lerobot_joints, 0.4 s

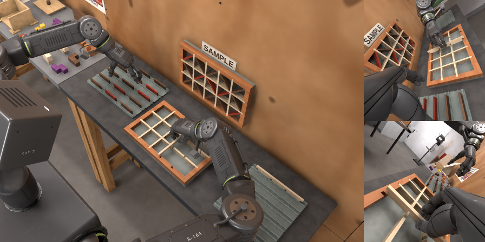R joints 78 21 -92 76 122 -45 -61, 526 68 43, 1 25 -97, -11 96 24, 1, tips 13 34 104, 18 49 104, 4 48 102, -9 33 55, -17 33 50. L joints 88 70 -85 89 115 -65 -45, 528 330 143, 0 0 -100, -50 86 0, 81, tips 13 11 103, 20 -89 104, 6 -90 105, -8 -33 56, -18 -33 50. Torso joints 706. Base. Camera 41 -435 995, 45 45 -78, 71 -70 0
{"right_j1.pos": 77.6, "right_j2.pos": 20.7, "right_j3.pos": -91.7, "right_j4.pos": 76.1, "right_j5.pos": 122.2, "right_j6.pos": -45.2, "right_j7.pos": -61.2, "right_grip.pos": 1, "right_thumb_x.pos": 13.5, "right_thumb_y.pos": 34.4, "right_thumb_z.pos": 103.7, "right_index_x.pos": 17.5, "right_index_y.pos": 48.7, "right_index_z.pos": 104.4, "right_middle_x.pos": 3.6, "right_middle_y.pos": 47.6, "right_middle_z.pos": 102.5, "right_ring_x.pos": -8.5, "right_ring_y.pos": 33.4, "right_ring_z.pos": 55.2, "right_little_x.pos": -17.4, "right_little_y.pos": 32.8, "right_little_z.pos": 50.0, "left_j1.pos": 88.5, "left_j2.pos": 70.0, "left_j3.pos": -85.2, "left_j4.pos": 89.4, "left_j5.pos": 114.8, "left_j6.pos": -65.5, "left_j7.pos": -45.3, "left_grip.pos": 100, "left_thumb_x.pos": 12.7, "left_thumb_y.pos": 10.6, "left_thumb_z.pos": 103.2, "left_index_x.pos": 19.7, "left_index_y.pos": -89.0, "left_index_z.pos": 104.3, "left_middle_x.pos": 5.5, "left_middle_y.pos": -89.5, "left_middle_z.pos": 105.2, "left_ring_x.pos": -8.4, "left_ring_y.pos": -33.4, "left_ring_z.pos": 55.7, "left_little_x.pos": -18.2, "left_little_y.pos": -32.7, "left_little_z.pos": 50.0, "t1.pos": 705.5, "forward.pos": 0.0, "left.pos": 0.0, "turn_left.pos": 0.0}

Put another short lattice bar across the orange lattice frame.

{"right_j1.pos": 77.2, "right_j2.pos": 20.4, "right_j3.pos": -91.6, "right_j4.pos": 75.2, "right_j5.pos": 123.3, "right_j6.pos": -46.6, "right_j7.pos": -61.5, "right_grip.pos": 0, "right_thumb_x.pos": 14.3, "right_thumb_y.pos": 46.6, "right_thumb_z.pos": 98.9, "right_index_x.pos": 17.6, "right_index_y.pos": 43.2, "right_index_z.pos": 102.2, "right_middle_x.pos": 3.4, "right_middle_y.pos": 43.0, "right_middle_z.pos": 99.8, "right_ring_x.pos": -8.6, "right_ring_y.pos": 33.5, "right_ring_z.pos": 54.8, "right_little_x.pos": -17.7, "right_little_y.pos": 32.8, "right_little_z.pos": 50.3, "left_j1.pos": 88.5, "left_j2.pos": 70.1, "left_j3.pos": -85.2, "left_j4.pos": 89.7, "left_j5.pos": 114.7, "left_j6.pos": -65.5, "left_j7.pos": -45.2, "left_grip.pos": 100, "left_thumb_x.pos": 12.6, "left_thumb_y.pos": 10.4, "left_thumb_z.pos": 103.3, "left_index_x.pos": 19.2, "left_index_y.pos": -89.1, "left_index_z.pos": 104.2, "left_middle_x.pos": 5.5, "left_middle_y.pos": -89.6, "left_middle_z.pos": 105.3, "left_ring_x.pos": -8.5, "left_ring_y.pos": -33.5, "left_ring_z.pos": 55.6, "left_little_x.pos": -17.9, "left_little_y.pos": -32.8, "left_little_z.pos": 50.4, "t1.pos": 705.6, "forward.pos": 0.0, "left.pos": -0.1, "turn_left.pos": 0.0}
